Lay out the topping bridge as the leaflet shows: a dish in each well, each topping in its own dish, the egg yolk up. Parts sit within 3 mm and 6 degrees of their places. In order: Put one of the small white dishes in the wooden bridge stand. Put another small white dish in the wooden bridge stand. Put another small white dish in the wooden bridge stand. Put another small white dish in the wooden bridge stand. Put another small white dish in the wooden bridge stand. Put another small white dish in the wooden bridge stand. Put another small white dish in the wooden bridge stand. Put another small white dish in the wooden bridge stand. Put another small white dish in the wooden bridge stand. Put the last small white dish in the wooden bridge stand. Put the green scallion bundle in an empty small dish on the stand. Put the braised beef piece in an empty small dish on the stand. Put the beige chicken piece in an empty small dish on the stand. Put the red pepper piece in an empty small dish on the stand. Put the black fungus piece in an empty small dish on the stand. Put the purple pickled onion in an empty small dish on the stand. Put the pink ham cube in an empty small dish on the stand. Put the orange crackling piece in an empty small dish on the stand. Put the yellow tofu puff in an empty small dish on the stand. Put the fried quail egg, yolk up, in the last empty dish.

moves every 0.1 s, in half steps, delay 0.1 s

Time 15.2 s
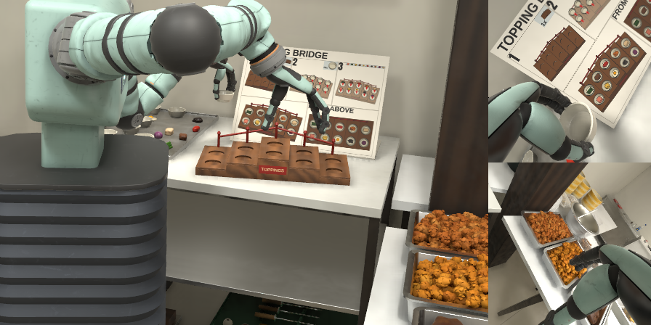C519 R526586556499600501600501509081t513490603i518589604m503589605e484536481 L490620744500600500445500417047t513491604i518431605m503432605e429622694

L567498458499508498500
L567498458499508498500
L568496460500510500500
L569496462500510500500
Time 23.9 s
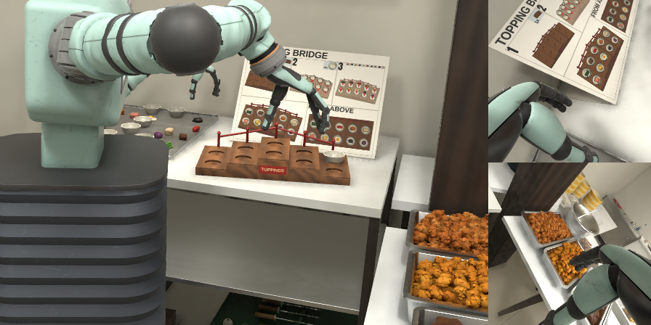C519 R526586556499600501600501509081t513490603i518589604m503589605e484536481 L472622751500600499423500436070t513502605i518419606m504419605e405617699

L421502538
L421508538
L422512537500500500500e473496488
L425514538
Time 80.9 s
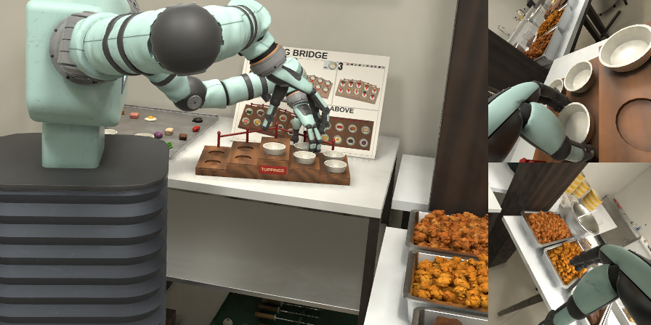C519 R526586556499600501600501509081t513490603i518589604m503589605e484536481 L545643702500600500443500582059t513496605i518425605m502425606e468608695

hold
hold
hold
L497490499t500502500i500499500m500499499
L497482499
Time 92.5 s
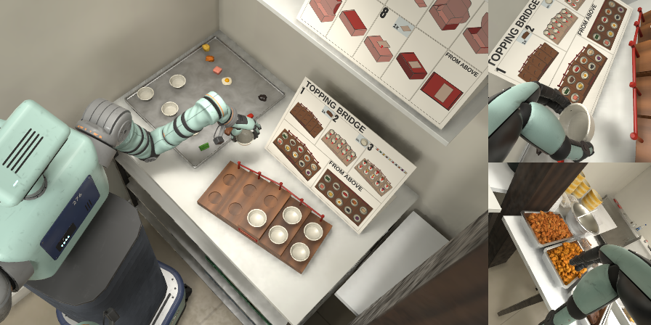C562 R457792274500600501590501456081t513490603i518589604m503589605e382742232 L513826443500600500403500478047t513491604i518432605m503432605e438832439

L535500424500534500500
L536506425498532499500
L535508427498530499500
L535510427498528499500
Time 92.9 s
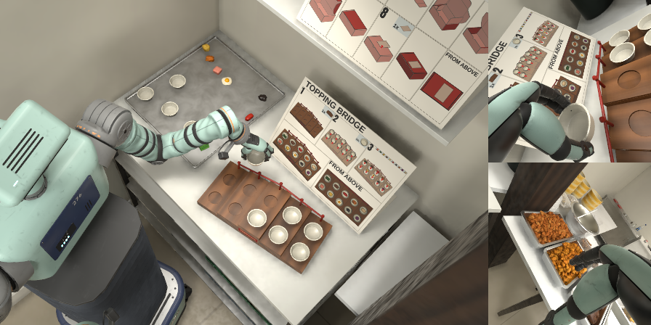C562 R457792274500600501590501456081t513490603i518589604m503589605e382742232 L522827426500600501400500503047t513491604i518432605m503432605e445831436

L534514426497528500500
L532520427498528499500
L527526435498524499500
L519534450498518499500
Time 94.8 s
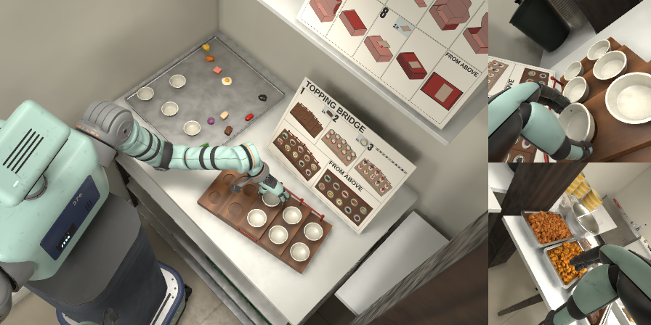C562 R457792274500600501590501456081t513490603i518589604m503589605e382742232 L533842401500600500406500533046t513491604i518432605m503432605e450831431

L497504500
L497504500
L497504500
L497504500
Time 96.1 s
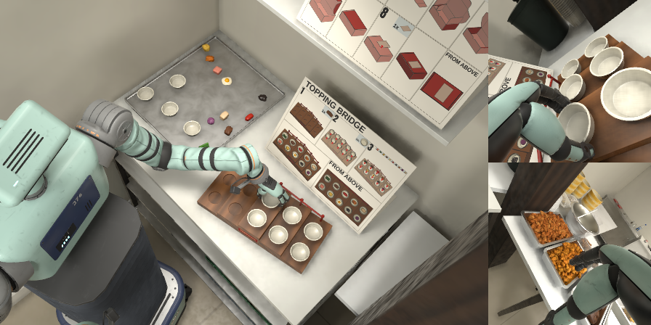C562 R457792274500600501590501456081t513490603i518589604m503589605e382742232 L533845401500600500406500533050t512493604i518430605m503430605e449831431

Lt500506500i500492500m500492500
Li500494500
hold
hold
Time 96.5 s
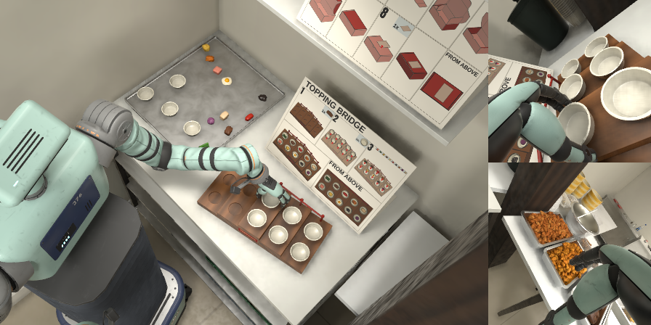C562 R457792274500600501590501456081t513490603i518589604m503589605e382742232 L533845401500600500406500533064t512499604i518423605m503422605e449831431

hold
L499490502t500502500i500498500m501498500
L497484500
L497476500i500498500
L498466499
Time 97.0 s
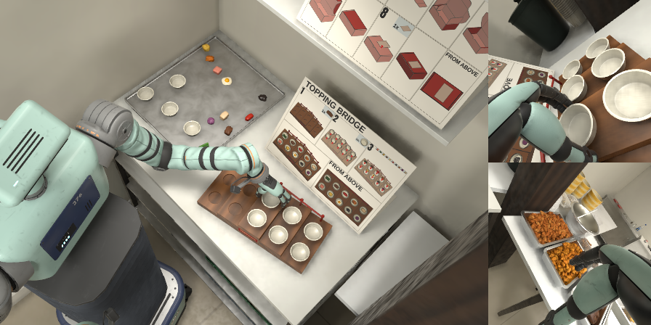C562 R457792274500600501590501456081t513490603i518589604m503589605e382742232 L533843401500600500406500533067t512501604i518421605m504421605e449831431

L499456502
L498450503e524494487
L493450517500496500500
L487456535500488500500
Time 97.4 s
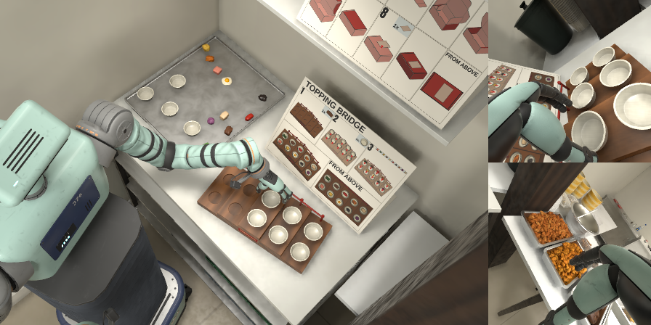C562 R457792274500600501590501456081t513490603i518589604m503589605e382742232 L533835401500600500406500533068t512501604i518421605m504420605e453830429

L478468558500482500500
L469480574500476500500
L466488579502474501500
L465492580502472501500
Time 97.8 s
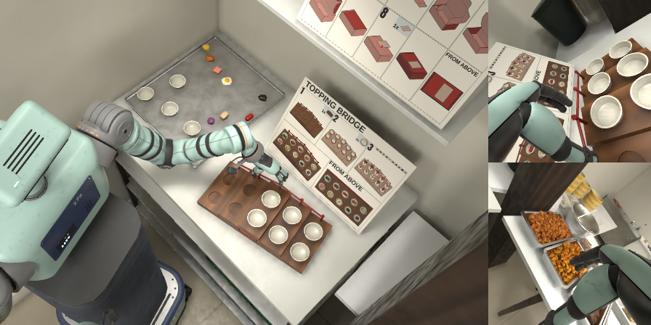C562 R457792274500600501590501456081t513490603i518589604m503589605e382742232 L528828413501600499402501520068t512501604i518421605m504420605e451830433

L465494580500472500500
L463498579500472500500
L458500579502470501500e461506514
L456500579502468501500
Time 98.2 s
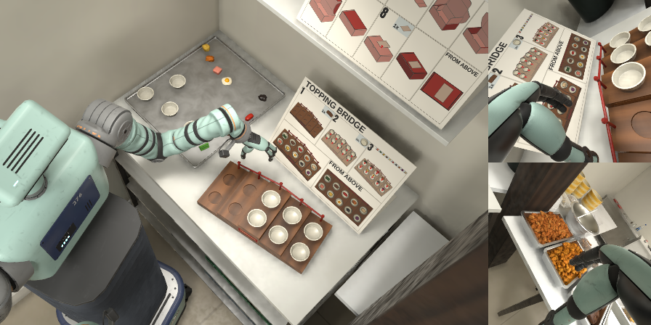C562 R457792274500600501590501456081t513490603i518589604m503589605e382742232 L520827431501600499400501499068t512501604i518421605m504420605e443831438

L455500576502468501500
L455500576502468501500
L455498576500468500500
L454498575500468500500
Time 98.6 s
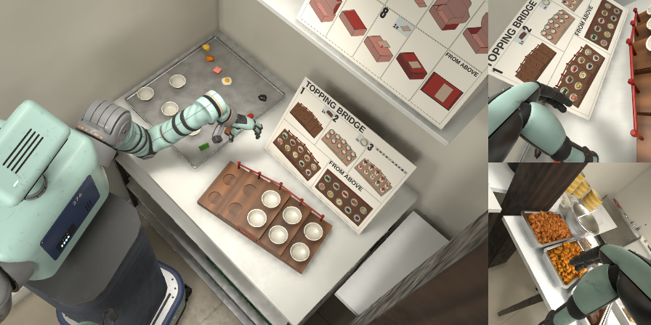C562 R457792274500600501590501456081t513490603i518589604m503589605e382742232 L511827448500600500403500475068t512501604i518421605m504420605e434832441

L451500575502466501500
L451498575502466501500
L449498574502468501500
L450498573500468500500
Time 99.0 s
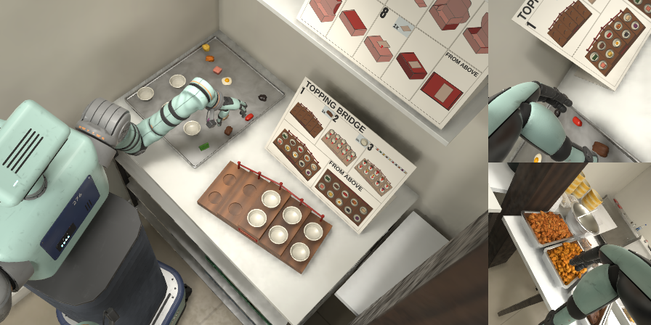C562 R457792274500600501590501456081t513490603i518589604m503589605e382742232 L500827465501600500413500451068t512501604i518421605m504420605e426832444

L452498571500468500500
L450500570502468501500
L447504570502468501500
L445508569502468501500
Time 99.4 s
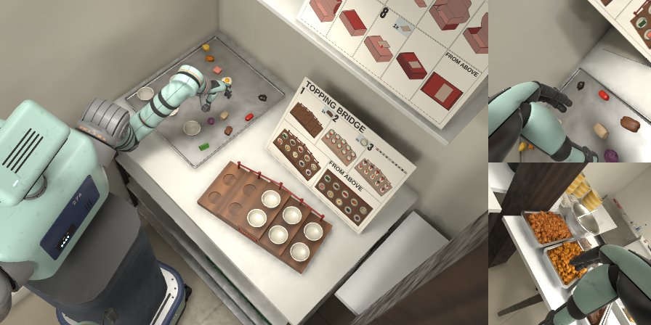C562 R457792274500600501590501456081t513490603i518589604m503589605e382742232 L489827481501600499427500431068t512501604i518421605m504420605e419830446

L445510566502470501500
L445510566500470500500
L445512566500472500500
L445516564502472501500
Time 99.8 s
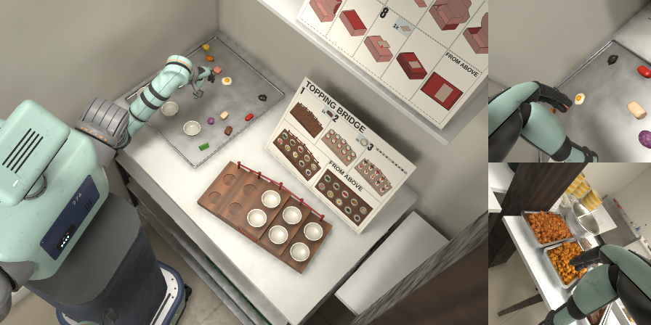C562 R457792275500600501590501456081t513490603i518589604m503589605e382742232 L477830496500600499446499416068t512501604i518421605m504420605e412829448

L443520562502472501500
L442524560502474501500
L442528557502476501500
L444534551501478498500
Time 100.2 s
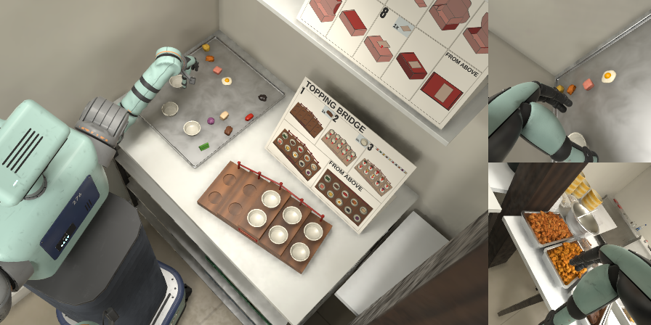C562 R457792275500600501590501456081t513490603i518589604m503589605e382742232 L464835510500600499465499406068t512501604i518421605m504420605e407828448

L454540541501482498500
L467544528502488501500
L482546514502494501500
L493546503
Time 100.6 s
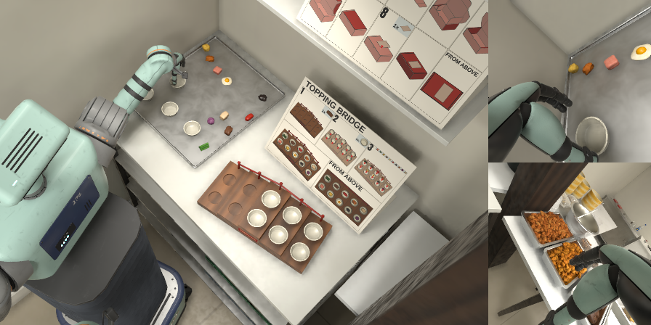C562 R457792275500600501590501456081t513490603i518589604m503589605e382742232 L454844520500600499478499402068t512501604i518421605m504420605e402827447

L498540499
L500532497
L501522498
L500514500
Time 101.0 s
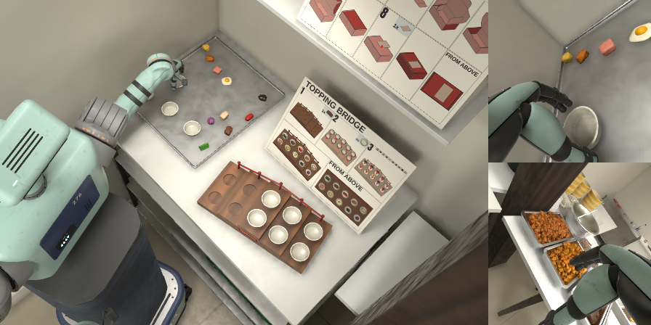C562 R457792275500600501590501456081t513490603i518589604m503589605e382742232 L453854520500600500479500402068t512501604i518421605m504420605e400828444

L500506500
hold
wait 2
Lt500494500i500505500m500505500
hold
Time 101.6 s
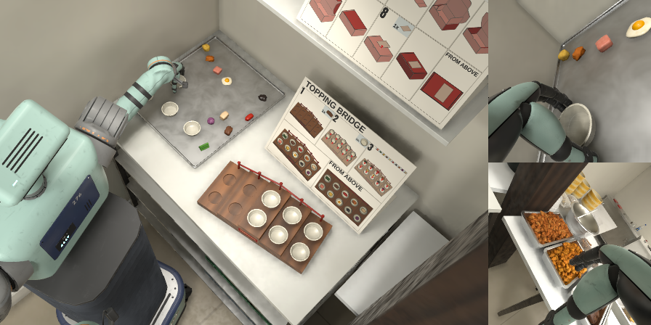C562 R457792275500600501590501456081t513490603i518589604m503589605e382742232 L454856520500600500478500402068t512501604i518421605m504420605e400828444

Lt500494500i500505500m500505500
Lt500495500i500505500m500505500
Lt500495500i500505500m500505500
Lt500495500i500505500m500505500
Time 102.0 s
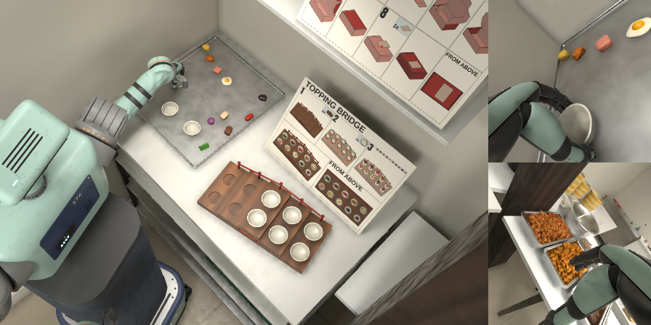C562 R457792275500600501590501456081t513490603i518589604m503589605e382742232 L454856520500600500478500402056t512495604i518427605m504426605e400828443

Lt500495500i500505500m500505500
Lt501500500i500501500m499500500
Lt501495500i500502500m500501500
Lt501490500i500505500m500502500
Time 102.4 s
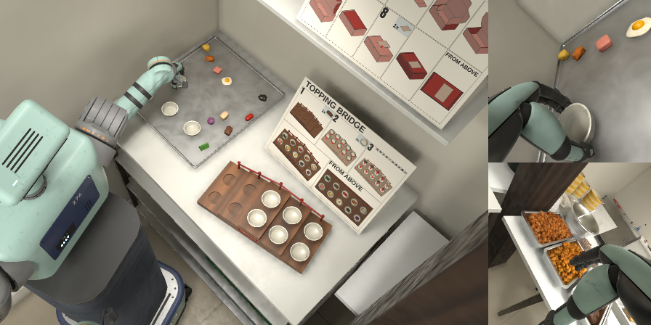C562 R457792275500600501590501456081t513490603i518589604m503589605e382742232 L454856520500600500478500402050t512493604i518430605m504430605e400828443

Lt500488499i500507499m500503499
Lm500504499
Lt500489499i499509499m500505499
hold
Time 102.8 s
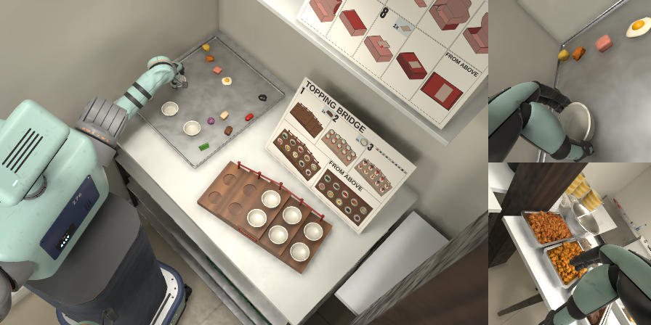C562 R457792275500600501590501456081t513490603i518589604m503589605e382742232 L454856520500600500478500402048t513491604i518430605m504430605e400828443

Li499508500
hold
hold
L498492499
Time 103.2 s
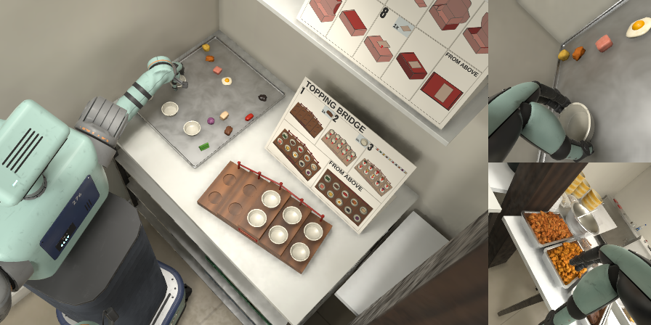C562 R457792275500600501590501456081t513490603i518589604m503589605e382742232 L454856520500600500478500402048t513491604i518431605m503430605e400828443

L498484499
L500474500
L500466500
L501458498
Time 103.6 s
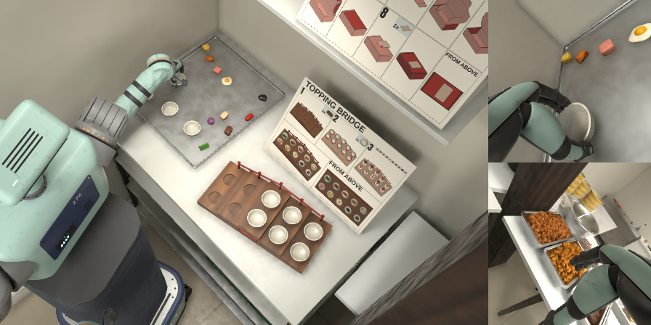C562 R457792275500600501590501456081t513490603i518589604m503589605e382742232 L454852520500600500478500402048t513491604i518431605m503430605e400828444

L506452495
L523452482500498500500
L541454468500496500500
L550460457500496500500
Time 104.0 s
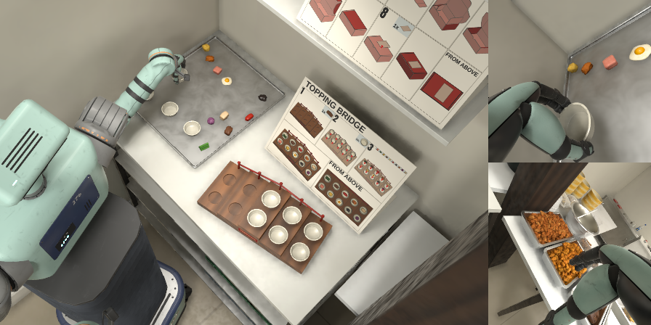C562 R457792275500600501590501456081t513490603i518589604m503589605e382742232 L457842517501600500479500402047t513491604i518431605m503431605e403828446

L555466451499496502500
L556470449499496502500
L554472448500496500500
L551476446500496500500t499489499
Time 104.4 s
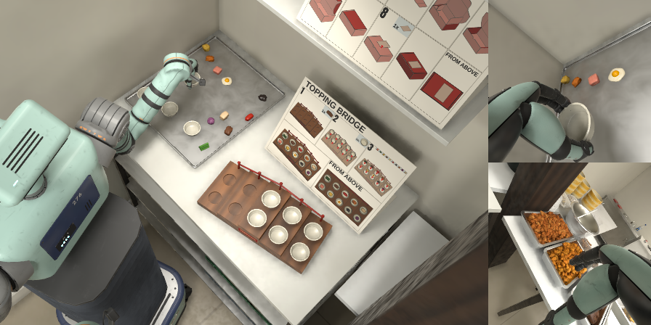C562 R457792275500600501590501456081t513490603i518589604m503589605e382742232 L469835506500600500483500402047t513491604i518431605m503431605e416831444

L551478443499496502500
L550480440500494500500
L549484439500494500500
L547488435498496499500e550502457
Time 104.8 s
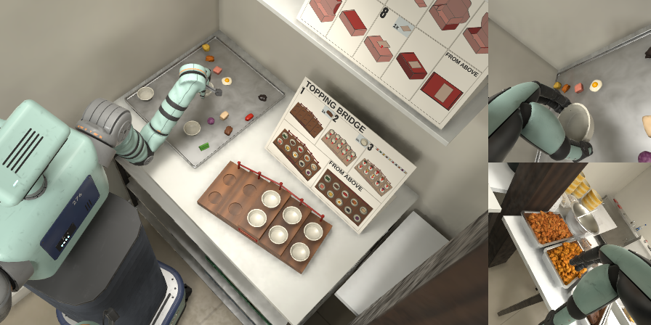C562 R457792275500600501590501456081t513490603i518589604m503589605e382742232 L481831493500600501487501401047t511490604i518431605m503431605e431834436

L545492434497496500500
L542492434499494502500
L541494436500494500500
L541496433500494500500e530498455
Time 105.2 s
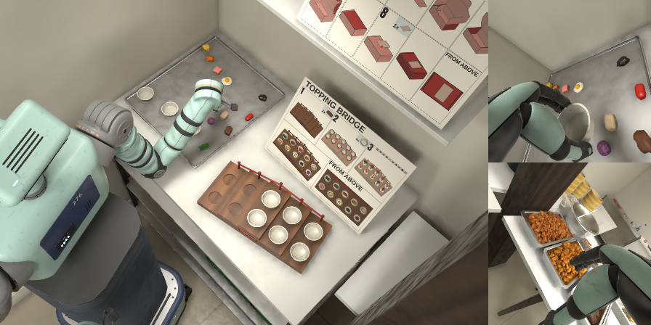C562 R457792274500600501590501456081t513490603i518589604m503589605e382742232 L491830478500600500491500400047t511490604i518431605m503431605e442834425

L539498432500494500500
L537496431498496499500
L536498430498496499500
L534498428500494500500
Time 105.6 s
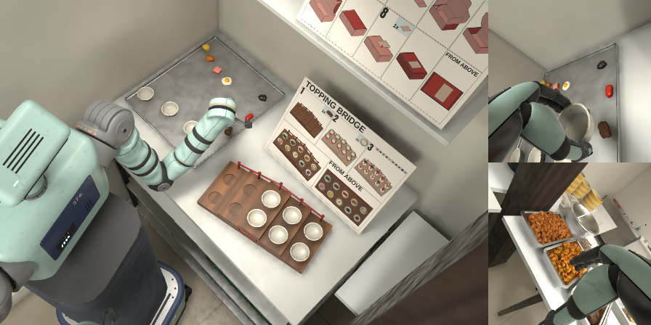C562 R457792274500600501590501456081t513490603i518589604m503589605e382742232 L501829462500600500495500400047t511490604i518431605m503431605e448833414

L531498429500494500500t502489499
L528498429497494500500e513490458
L528498427497494500500e512490467
L526498425500496500500
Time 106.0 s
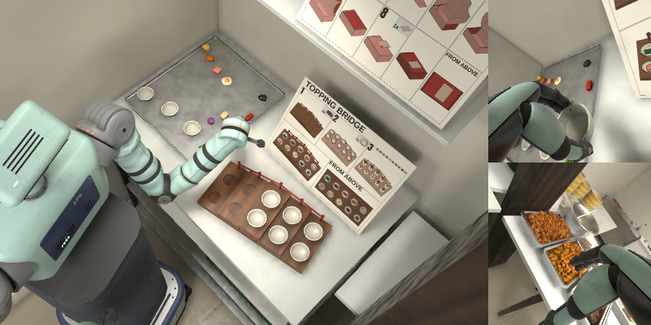C562 R457792274500600501590501456081t513490603i518589604m503589605e382742232 L508829446500600500500500400047t512490604i518431605m503431605e452831403

L524496426500496500500e511488464
L524496426498494499500e512488467
L522500425498494499500e510486463
L518506424499494502500e505486462
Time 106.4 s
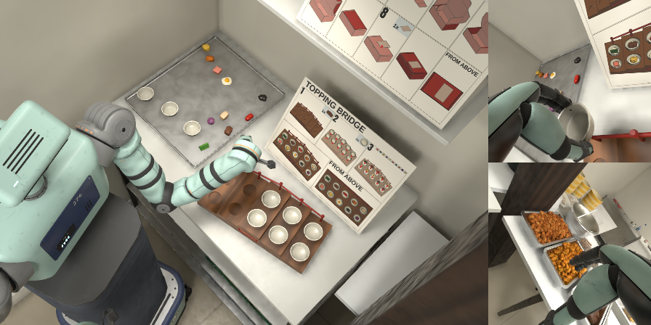C562 R457792274500600501590501456081t513490603i518589604m503589605e382742232 L514829429500600500504500400047t512490604i518431605m503431605e454829395

L515512427499494502500
L512524442498496499500
L508534459e488504499
L504540481
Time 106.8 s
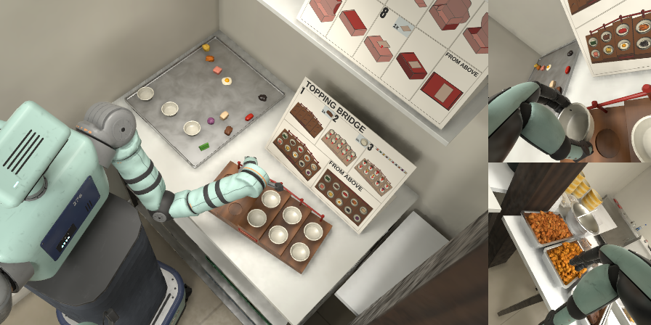C562 R457792274500600501590501456081t513490603i518589604m503589605e382742232 L517834414500600500508500400047t512490604i518431605m503431605e454826387

L500544500e487514528
L499538504
L498530503e494512525
L498522503
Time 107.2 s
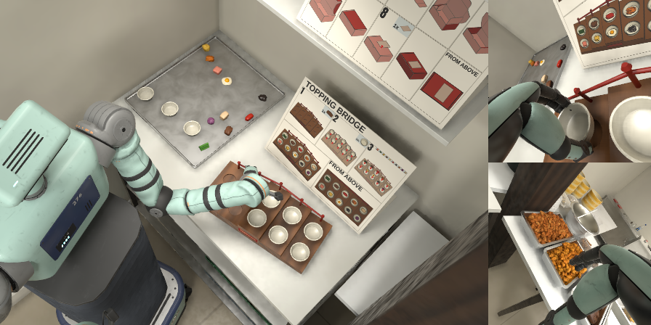C562 R457792274500600501590501456081t513490603i518589604m503589605e382742232 L518843412500600500508500400047t512490604i518431605m503431605e451829392

L498514503
L499506502
hold
hold
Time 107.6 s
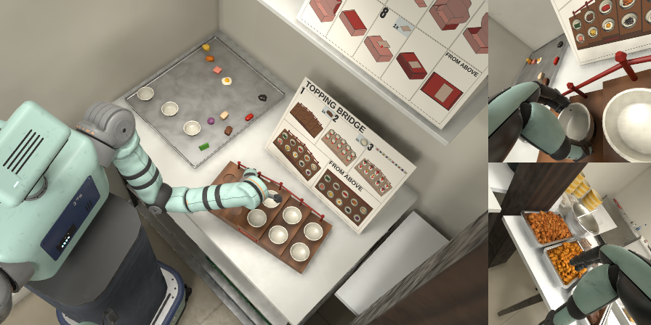C562 R457792274500600501590501456081t513490603i518589604m503589605e382742232 L518847412500600500508500400047t512490604i518431605m503431605e450830395

hold
hold
hold
L498498503
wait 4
L498500503
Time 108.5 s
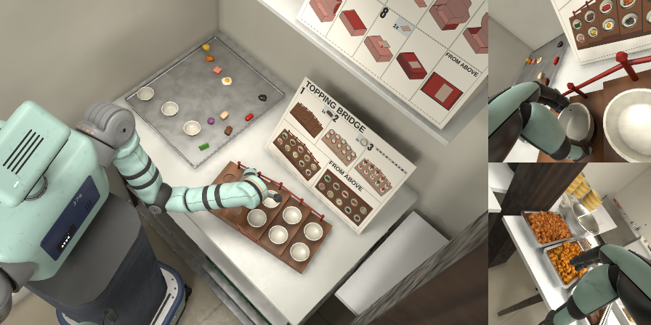C562 R457792274500600501590501456081t513490603i518589604m503589605e382742232 L517847412500600500508500400047t512490604i518431605m503431605e450830395

L498502503t500489499m501504500
L499504502e500500510
L499506502
L499506502
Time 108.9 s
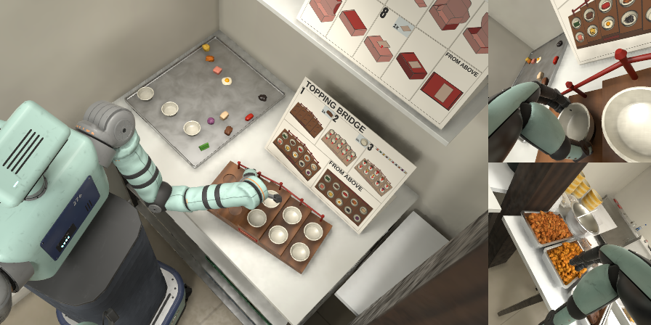C562 R457792274500600501590501456081t513490603i518589604m503589605e382742232 L517848412500600500508500400047t512490604i518431605m504431606e450831396

L499506502
L499504502
hold
hold
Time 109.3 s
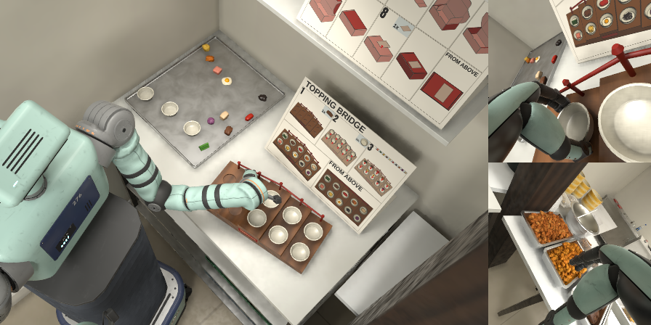C562 R457792274500600501590501456081t513490603i518589604m503589605e382742232 L517849412500600500508500400046t512490604i518431605m504431606e449831398

Lt500492500i500505500m500503500
Lt500497500i500502500m500501500
Lt500501500i500499500m500499500
Lt500501500i500498500m500498500
Lt500502500i500498500m500498500
Lt500502500i500497500m500497500
Lt500506500i500495500m500494500
Lt501506500i500494500m500494500
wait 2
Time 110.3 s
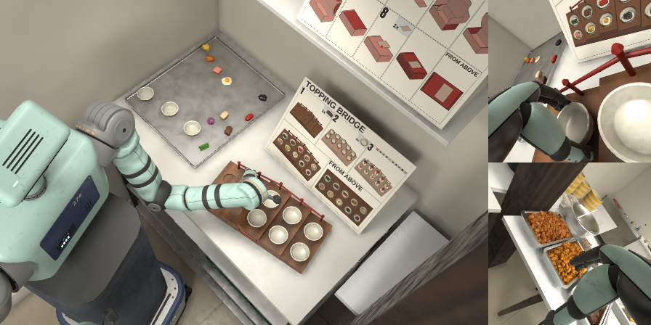C562 R457792274500600501590501456081t513490603i518589604m503589605e382742232 L517849413500600500508500400059t512496604i518425606m504425606e449831398

hold
hold
L499492502m499500500
L499486502
L497476500
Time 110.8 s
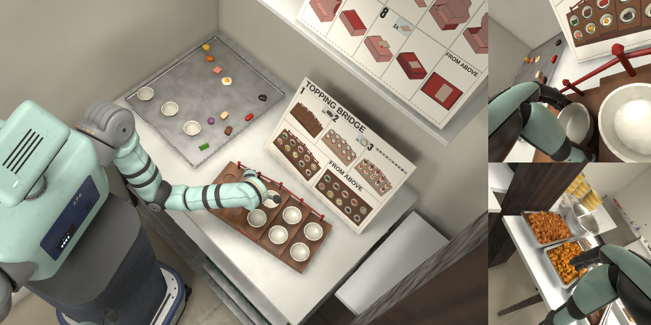C562 R457792274500600501590501456081t513490603i518589604m503589605e382742232 L517849413500600500508500400063t512498604i518423606m504423606e449831397

L497468500
L499460502
L499454504
L502454518
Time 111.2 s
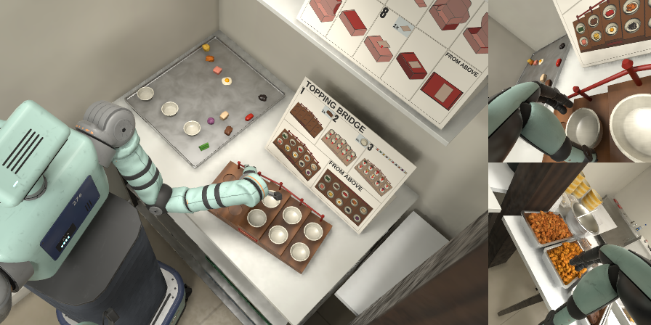C562 R457792274500600501590501456081t513490603i518589604m503589605e382742232 L517842412500600500508500400063t513499604i518423606m503423606e451829393

L502460536500504500500
L502472558500510500500
L500484576502512501500
L492494583500512500500
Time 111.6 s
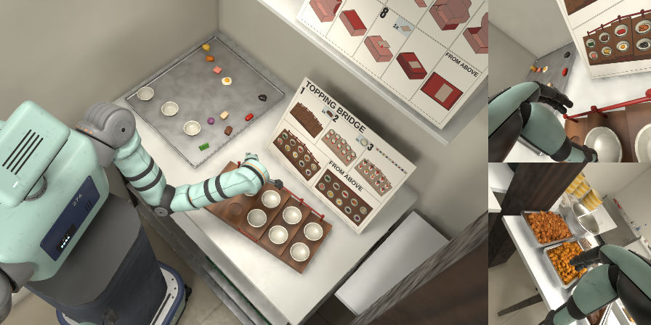C562 R457792274500600501590501456081t513490603i518589604m503589605e382742232 L518834420500600499504499400063t513499604i518423606m503423606e455828394

L485498583500512500500e490516555
L479498581500514500500
L471498578501514498500
L463498572501512498500
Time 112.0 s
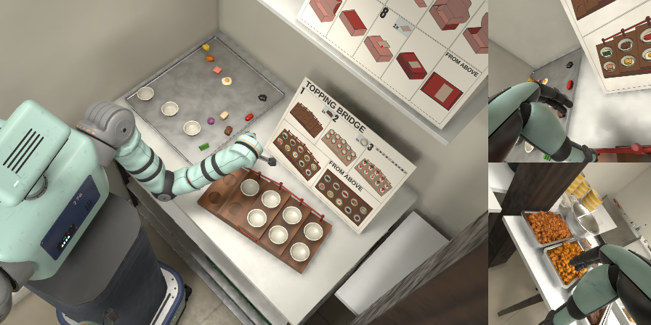C562 R457792274500600501590501456081t513490603i518589604m503589605e382742232 L515834438500600499494499400063t513499604i518423606m503423606e453832407

L457498570500512500500
L451500568500512500500
L445502564500512500500
L440506556500512500500
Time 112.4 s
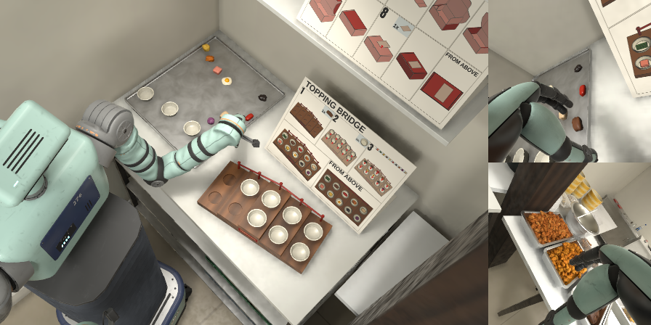C562 R457792274500600501590501456081t513490603i518589604m503589605e382742232 L506834454500600499484500401063t513499604i518423606m503423606e444835420

L437510551502512501500e418502559
L431514544502512501500
L426518538500512500500e394488555
L425520530498512499500e382476558
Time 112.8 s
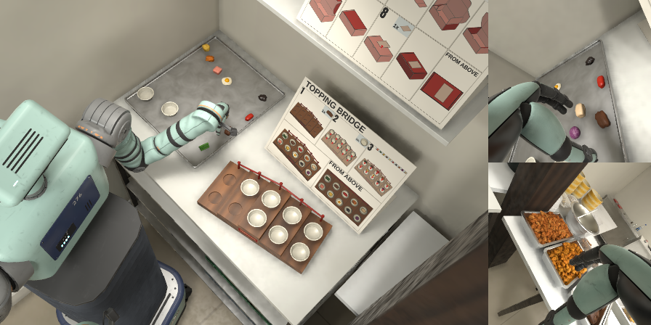C562 R457792274500600501590501456081t513490603i518589604m503589605e382742232 L492836465500600500474500403063t513499604i518423606m503423606e426835433

L426524524500512500500e375456568
L428530515500512500500e370434574
L433534508497510500500e382422565
L452534505497506500500
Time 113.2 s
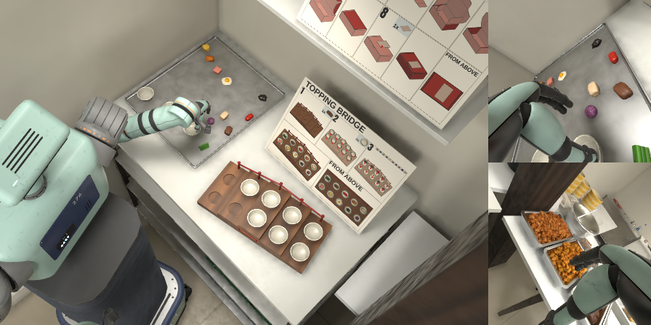C562 R457792274500600501590501456081t513490603i518589604m503589605e382742232 L476843470500600501465501406063t513499604i518423606m503423606e398825447

L476530503498504499500
L491522499e481486506
L498514499
L500506500
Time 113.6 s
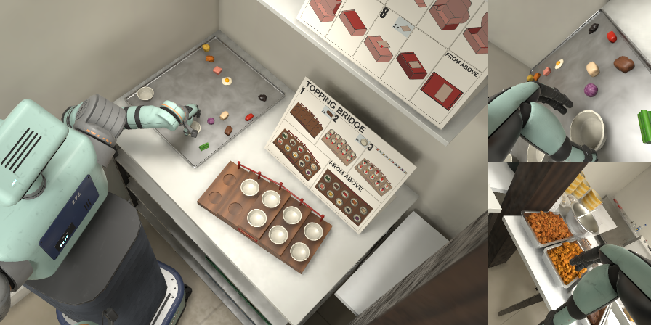C562 R457792274500600501590501456081t513490603i518589604m503589605e382742232 L469849471500600500462500408063t513499604i518423606m503423606e386817452

hold
hold
L499502502t500502500i500497500m500497500
L500510500
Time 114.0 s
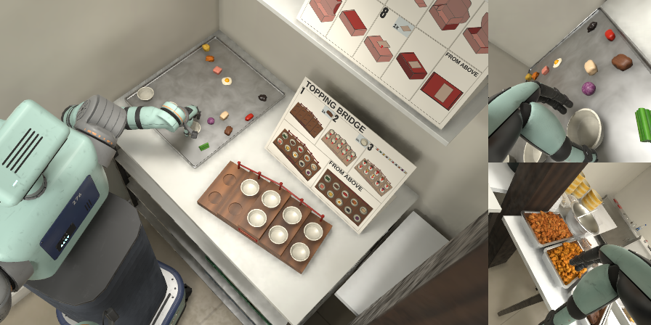C562 R457792274500600501590501456081t513490603i518589604m503589605e382742232 L469850471500600500462500408063t513499604i518423606m503423606e385817452

L500516500t500502500
L500520500
L499516502
L499510502
